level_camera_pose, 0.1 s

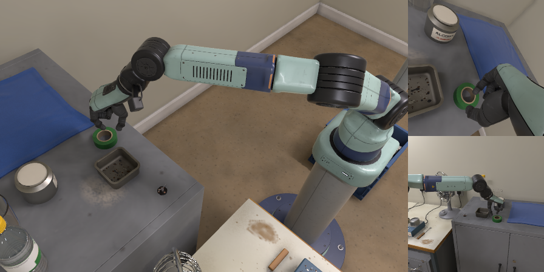R -190 689 589, 0 100 0, -100 0 -2, 13, tips 15 27 124, 15 66 125, 6 44 73, -10 40 65, -21 39 59. Camera 1648, 5 77 64, 100 -7 0
R453672397500600500400500498013t500500500i500500500m500500500r500500500l500500500

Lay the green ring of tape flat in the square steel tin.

R453672397500600500400500498016t500498501i500503501m500500501
